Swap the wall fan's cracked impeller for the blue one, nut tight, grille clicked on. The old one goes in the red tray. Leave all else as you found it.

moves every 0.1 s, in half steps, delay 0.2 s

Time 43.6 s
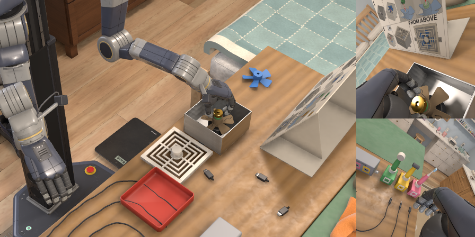C547 R433789463500600500562500421062t514508625i521585625m504586625r488586622l472588609e402806515 L539844579499600500403499475039t514480624i524427625m506426625r490460566l478461559e452809615

L498502499498584499500
L498502501500582500500
L498502501500582500500
L498502499498584501500
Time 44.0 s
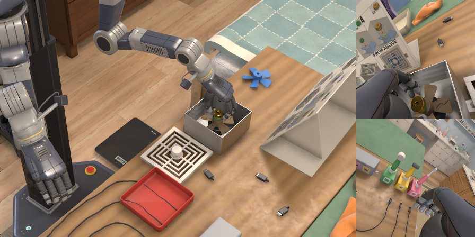C547 R433790463500600500562500421062t514508625i521585625m504586625r488586622l472588609e402806515 L539843578500600501409500542039t514480624i524427625m506426625r490460566l478461560e448810625

L498500499498588501500
L498500499500594500500
L497500497500602500500
L497500497500606500500
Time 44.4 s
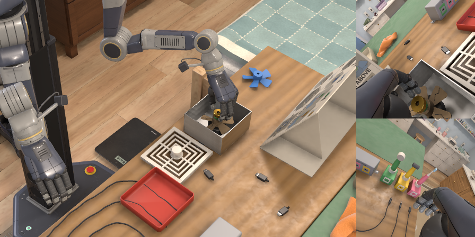C547 R433790463500600500562500421062t514508625i521585625m504586625r488586622l472588609e402806515 L539844579500600500454499589039t514480624i524427625m506426625r490460566l478461560e453810617

L498500499500608500500
L496500501500608500500
L496498499500608500500
L496498501502592499500
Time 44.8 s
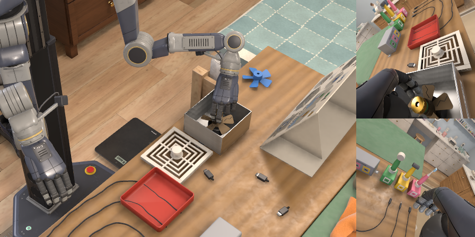C547 R433790463500600500562500421062t514508625i521585625m504586625r488586622l472588609e402806515 L540844578500600500532500595039t514480624i524427625m506426625r490460566l478461560e472805605

L496500501502566499500
L496500499502550499500e556474519
L497500497500544500500e556478542
L498500499500542500500e558476554
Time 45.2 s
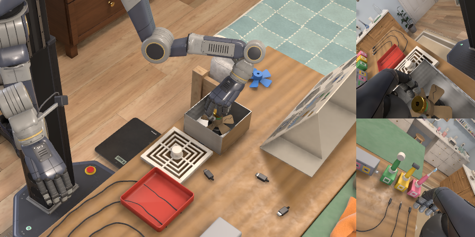C547 R433790463500600500562500421062t514508625i521585625m504586625r488586622l472588609e402806515 L539843578500600500581500558039t514480624i524427625m506426625r490460566l478461560e486798602

L496502501500546500500e559470553
L496502499500556500500e564460546
L496502499500564500500e562454534
L496500501502556499500e552458522
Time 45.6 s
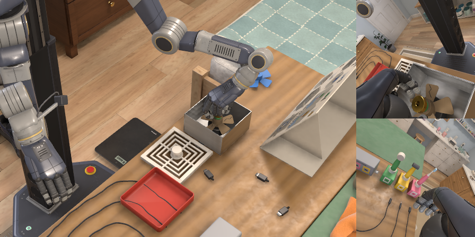C547 R433789463500600500561500421062t514508625i521585625m504586625r488586622l472588609e401806515 L540844578500600500597500526039t514480624i524427625m506426625r490460566l478461560e495795610

L496500499502528499500
L496500499500508500500
hold
hold
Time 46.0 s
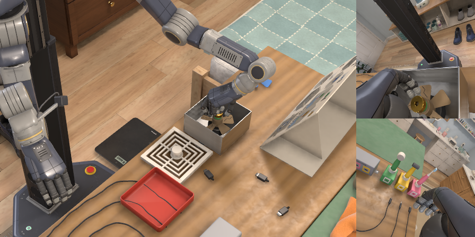C547 R433790463500600500562500421062t514508625i521585625m504586625r488586622l472588609e401806515 L540844579500600500600500494039t514480624i524427625m506426625r490460566l478461560e504788614

hold
L495500497500498500500t501498500i500502500m500502500
Lt501495500i500504500m500505500
hold
Lt500496500i500504500m500505500
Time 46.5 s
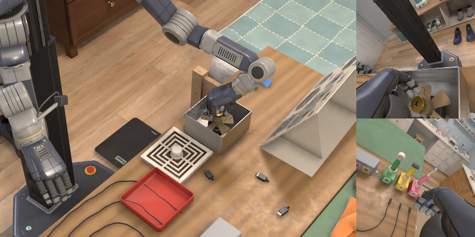C547 R433790463500600500562500421062t514508625i521585625m504586625r488586622l472588609e401806515 L540844579500600500600500494038t515479624i524427625m506427625r490460566l478461560e503788613

L496500499500498500500t500496500i500504500m500505500
Li500504500m500505500
Lt500501500i500504500m500505500
L496500499500494500500t500499500i499500500m500501500
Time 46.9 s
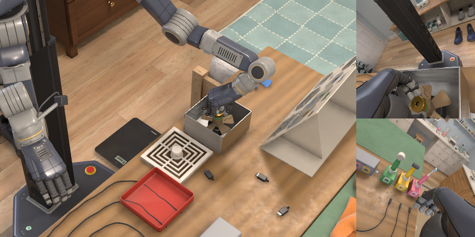C547 R433790463500600500562500421062t514508625i521585625m504586625r488586622l472588609e401806515 L540844578500600500600500495027t515474624i524432625m506433625r490460566l478461560e503788614

L496500499500472500500t501490498i499503499m500504498r500500499l501500499
L498500499500446500500t502481495i499506498m499507497r500500497l501500497
L498500499502422499500t502477493i499509498m499510496
L496500499502402499500r500500497l501500497
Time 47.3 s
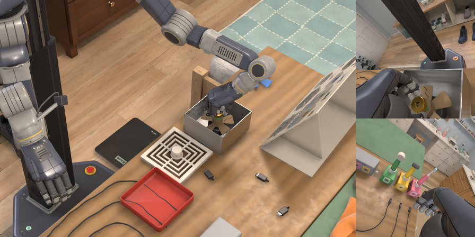C547 R433790463500600500561500421062t514508625i521585625m504586625r488586622l472588609e401806515 L539844578500600500600500505025t515474625i524434625m507435626r490460566l479461559e502790614

L494500500499394498500i498510497m500510496r500500497l501499497
L494500500499394498500t503479494
L496500499500394500500r500500497l500500498
L495500497500394500500t505479493l500500498
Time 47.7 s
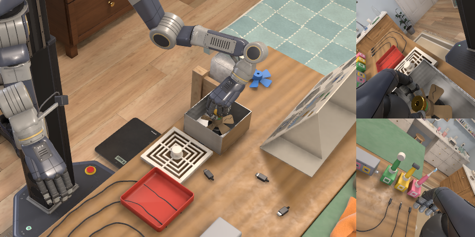C547 R433789463500600500562500421062t514508625i521585625m504586625r488586622l472588609e401806515 L540844578500600500573500568022t514472624i524435625m506435625r490460562l479461555e491799621

L495500497502392499500r500499497l500500498
L495502497502392499500
L495502497502394499500
L495502497502396499500r500499498l500499499
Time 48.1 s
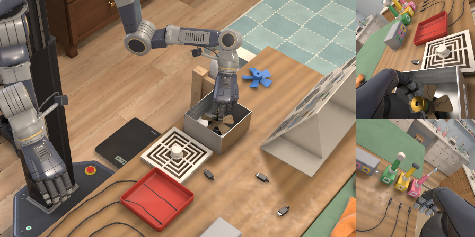C547 R433790463500600500561500421062t514508625i521585625m504586625r488586622l472588609e401806515 L540843579500600500500500600022t514472624i524435625m506435625r490460559l479460553e469808623

L497502497500402500500
L497502497502408499500
L496502495502412499500t503480494i498511497r499499499l500499499
L496502495502412499500
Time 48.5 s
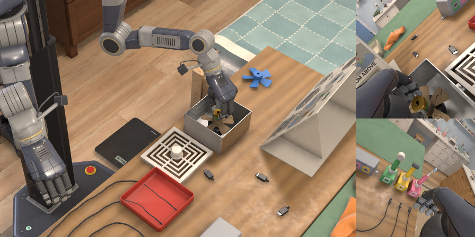C547 R433790463500600500561500421062t514508625i521585625m504586625r488586622l472588609e401806515 L539843579500600499429500570022t515471624i524434625m506435625r490458556l478459551e451810624

L496502495501412502500
L497502497501410502500
L497502497501408502500
L497504497501402502500
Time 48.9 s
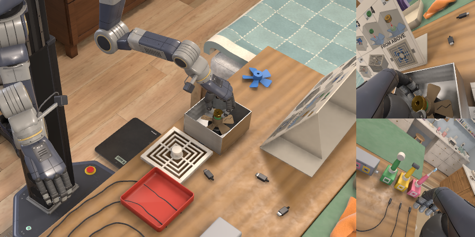C547 R433790463500600500561500421062t514508625i521585625m504586625r488586622l472588609e402806515 L539843579500600500401500511022t515472624i524434625m506435625r489458556l478458551e450810625

L499504496502396501500
L499504498501394502500e587482449
L498502499501394502500
L498502499501414502500
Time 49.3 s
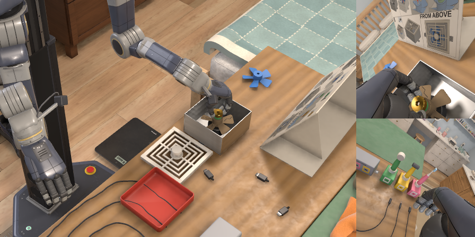C547 R433790463500600500562500421062t514508625i521585625m504586625r488586622l472588609e401806515 L539843579500600500419500441022t515472624i524435625m506436625r489457556l478458551e465808618

L498504499501442502500
L498502499498456501500
L498502499498460501500
L500502500498460501500e504488465
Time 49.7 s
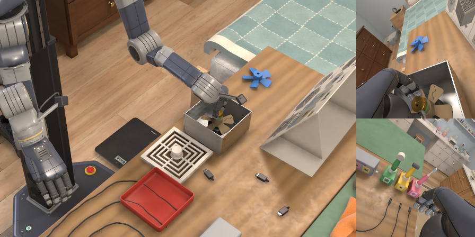C547 R433790463500600500562500421062t514508625i521585625m504586625r488586622l472588609e402806515 L539843578501600501470501405022t514472624i523435625m506436625r489457556l478458551e477803606

L500502500500458500500t503481494i499508498m500508497r500499500e489484443
L499502498500452500500t504478493i499508498m500509497e493476435
L498504501500446500500e507466438
L498504501500444500500t504481494m500508497e520462446
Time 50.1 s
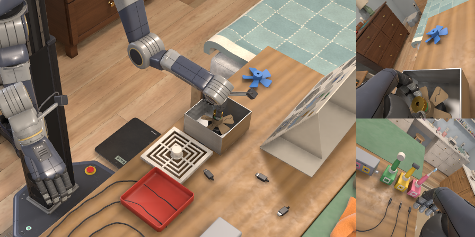C547 R433790463500600500561500421062t514508625i521585625m504586625r488586622l472588609e401806515 L539843578501600500501500400022t514473624i523436625m506436625r489457556l478458551e477800596

L498504501500430500500t504479494e537450449
L498504501500410500500t504478493i498509497m500509496e557438454
L498502499500426500500t505478493
L498502499500466500500
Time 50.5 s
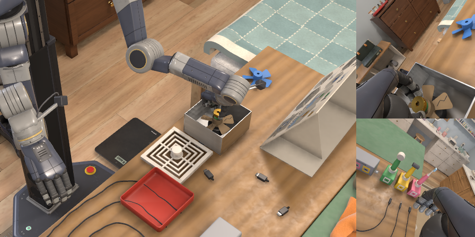C547 R433790463500600500561500421062t514508625i521585625m504586625r488586622l472588609e401806515 L539843578500600500546500411022t514473624i524436625m506436625r490457556l478458551e478791581

hold
hold
Lt504480494m500508497
Lt502490498i499504499m500504499
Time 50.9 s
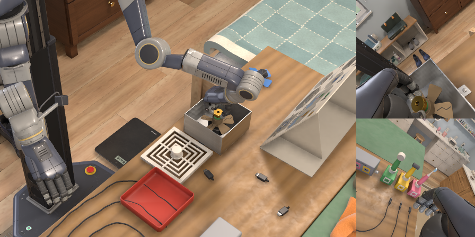C547 R433790463500600500562500421062t514508625i521585625m504586625r488586622l472588609e402806515 L539843578500600501573501431022t514472624i523435625m506436625r490457556l478458550e483785577

Lt499500500i500499500m500499500
L498502501t500502500i500498500m500498500e519494507
L498500501500506500500t500503500i500497500m500497500e514494504
L498500499500528500500t500503500i500496500m500497500e499502502
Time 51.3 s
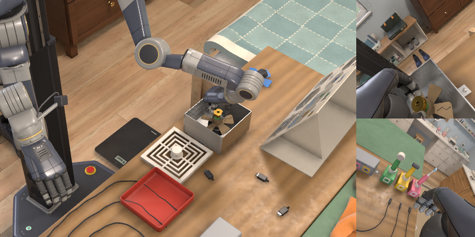C547 R433790463500600500561500421062t514508625i521585625m504586625r488586622l472588609e402806515 L539843578500600501573500431025t514474624i524434625m506435625r490457556l478458550e483785577

L496500499500554500500t500506500i500494500m500493500r500502502l500501502
L496500499499580498500t501504500r500501504l500501503
L496500499499598498500r500502507l501502506
L498500499500604500500l501500504
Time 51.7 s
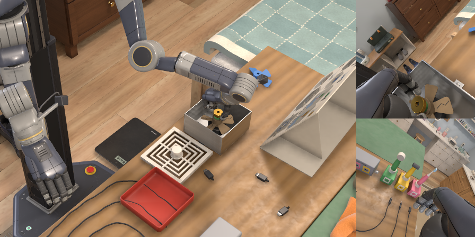C547 R433790463500600500562500421062t514508625i521585625m504586625r488586622l472588609e402806515 L539843578500600500550500413035t514479624i524428625m506429625r490458557l478459552e479787576

L498502499500606500500r500500503l500500502e443556569
L498502499500606500500r500500502l500500502
L498502499502606499500r500500502
L498500499502606499500r500500502
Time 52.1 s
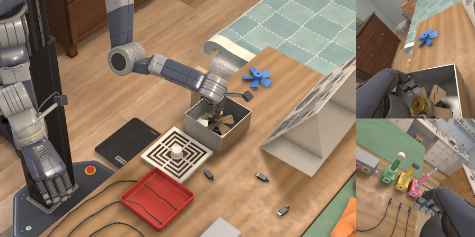C547 R433789463500600500561500421062t514508625i521585625m504586625r488586622l472588609e402806515 L539843579500600499473499404038t515480624i524427625m506426625r490459563l478460556e463799587

L497500497500606500500r500500502l501500501
L497502497498606501500r500501501
L498502499500606500500l500500501
L498500499499598498500l500501501
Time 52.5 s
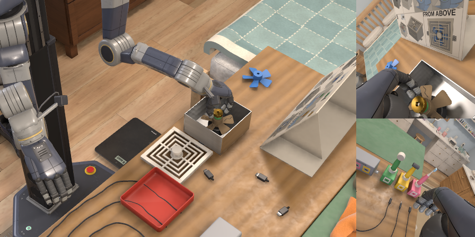C547 R433790463500600500562500421062t514508625i521585625m504586625r488586622l472588609e402806515 L539843578499600500411499454039t515480624i524427625m506426625r490459566l479460558e454808608

L498500499498590499500
L498502499498586501500
L498502501498584501500
L498502501498582501500
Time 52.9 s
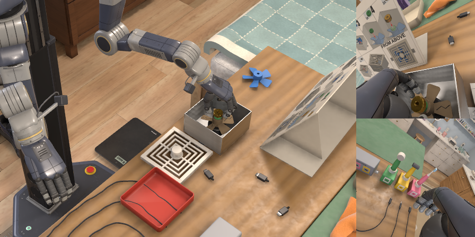C547 R433789463500600500562500421062t514508625i521585625m504586625r488586622l472588609e402806515 L539843578499600501403499526039t515480624i524427625m506426625r490460566l478461559e449810624

L498502499500582500500
L497500497499584498500
L497500497498590501500
L498502499500600500500
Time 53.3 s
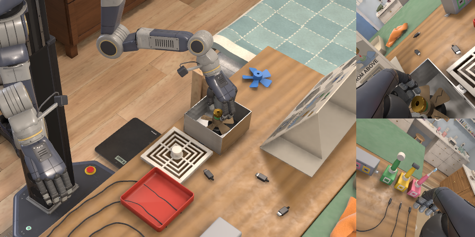C547 R433790463500600500562500421062t514508625i521585625m504586625r488586622l472588609e402806515 L539843579500600501438499578039t515480624i524427625m506426625r490460566l478461559e450810620

L498500499500606500500
L498500499500606500500
L496500499500608500500
L496498499500608500500
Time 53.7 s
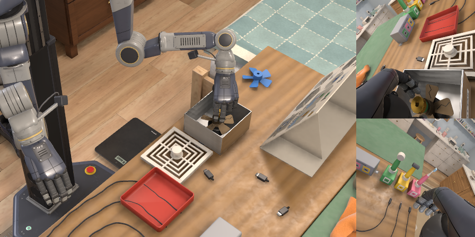C547 R433790463500600500561500421062t514508625i521585625m504586625r488586622l472588609e401806515 L540843578500600500508500600039t515480624i524427625m506426625r490460566l478461559e466807607

L496498501502592499500
L496500501502564499500
L496500499502544499500
L497500497500540500500e551480533
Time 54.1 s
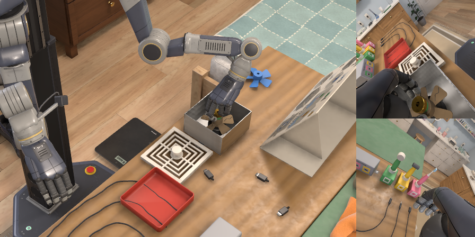C547 R433790463500600500562500421062t514508625i521585625m504586625r488586622l472588609e401806515 L540843578500600500573500568039t515480624i524427625m506426625r490460566l478461559e484799602

L498500499500540500500e558480554
L496502501502542499500e558476556
L496502499500550500500e561466551
L496500499500558500500e564458542
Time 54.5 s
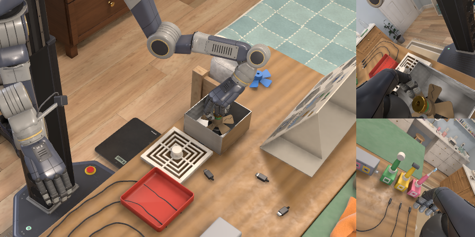C547 R433790463500600500561500421062t514508625i521585625m504586625r488586622l472588609e401806515 L540843578500600500591500542039t515480624i524427625m506426625r490460566l478461559e491797607

L496500499500560500500e559456531
L496500499500540500500
hold
hold
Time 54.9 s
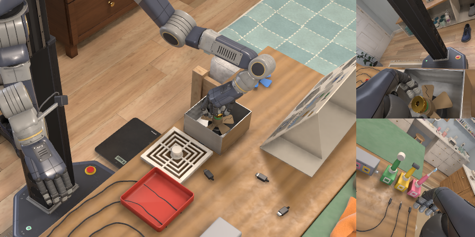C547 R433790463500600500562500421062t514508625i521585625m504586625r488586622l472588609e401806515 L540843578500600500600500501039t515480624i524427625m506426625r490460566l478461559e502790614

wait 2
L496500499t500497500i500502500m500502500
Lt500495500i500504500m500505500
L496498499t500495500i500504500
Lt500496500i500504500m500505500e515486516
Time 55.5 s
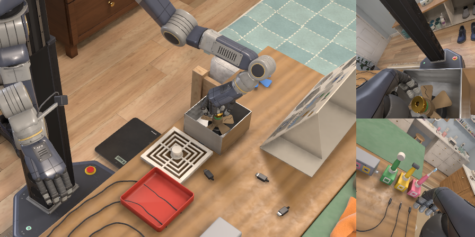C547 R433790463500600500561500421062t514508625i521585625m504586625r488586622l472588609e402806515 L540843578500600500600500499037t515479624i524427625m506427625r490460566l478461559e503789614

L496498499500498500500t500496500i500504500m500505500
Lt500501500i500504500m500505500
L496500499500498500500t500501500i500504500m500505500
L496500499502494499500t500495499i500501500m500501499
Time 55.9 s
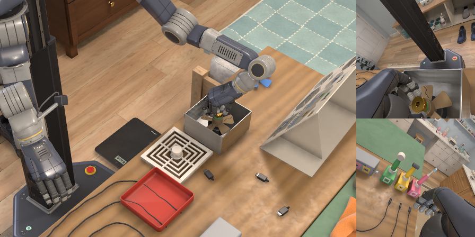C547 R433790463500600500562500421062t514508625i521585625m504586625r488586622l472588609e401806515 L540843578500600500600500500027t515474625i524433625m506433625r490460566l478461559e503789615

L498500499502472499500t501486497i499504499m500505498r500499498l501499498
L498500499500446500500t502478494i499508497m500508496r500500497
L496500499500420500500t503479494i499510497m500510496r500500497l501500497
L496500499500402500500t503479494i499511497m499511496r500500497l500500498
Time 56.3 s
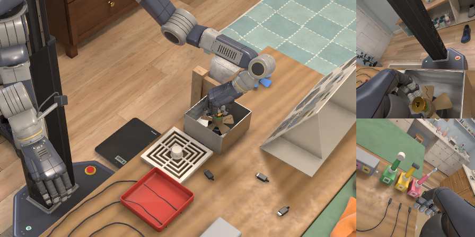C547 R433790463500600500561500421062t514508625i521585625m504586625r488586622l472588609e401806515 L539843578500600501600500510024t514473624i524434625m506435625r490460565l479461559e502790615

L496500499499394498500r500500497l500500498
L496500499499392498500i498510497r500500497l500500498
L496500499500392500500r500500497l501499498
L496500499501394502500
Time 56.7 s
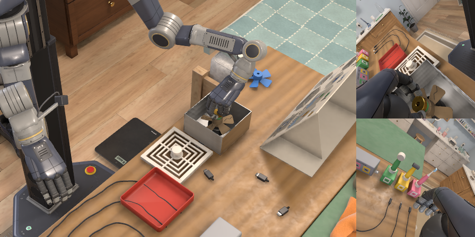C547 R433789463500600500562500421062t514508625i521585625m504586625r488586622l472588609e401806515 L540843578500600500570500572022t514472624i524435625m506436625r490460561l479460556e490799621

L496502499502394501500t503479493r500499497l500499498
L495502497502392499500
L495502497502392499500
L495502497502394499500r500499499l500499498
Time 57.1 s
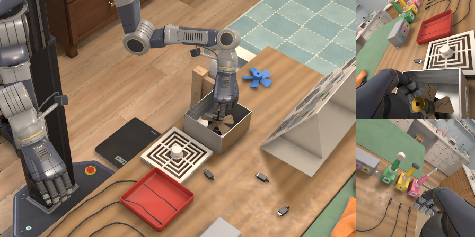C547 R433790463500600500561500421062t514508625i521585625m504586625r488586622l472588609e401806515 L540843579499600500495500600022t514472624i524435625m506436625r490460559l479459553e468808623

L497502497502402499500
L497502497502410499500
L497502497502414499500t502480494i498511497r499499499
L497502497501414502500
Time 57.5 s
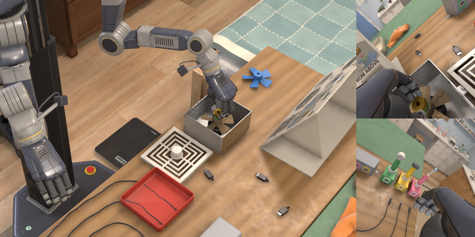C547 R433790463500600500561500421062t514508625i521585625m504586625r488586622l472588609e401806515 L539843579500600500425500566022t515472624i524434625m506435625r490459557l478458551e450809624

L497502497501412502500
L497504497502408501500
L497504497502404499500
L497504497500398500500
